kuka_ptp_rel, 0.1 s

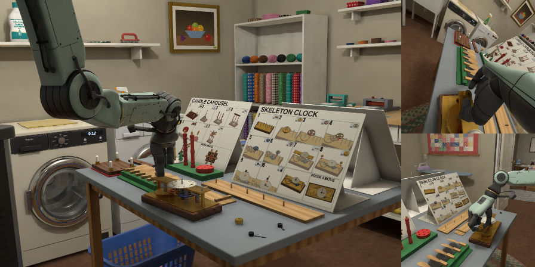R joints 0 7 79 25 -59 -46, 573 94 77, 0 0 -100, 78 62 0, 15, tips 22 32 128, 23 81 130, 8 53 89, -13 49 80. Torso joints 841. Base. Camera -456 -642 415, 86 49 -16, 49 -87 -3

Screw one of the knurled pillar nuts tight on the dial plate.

PTP_REL {A1 0.98, A2 2.29, A3 -3.13, A4 2.88, A5 -3.66, A6 -8.02}
GRIP(15.7)
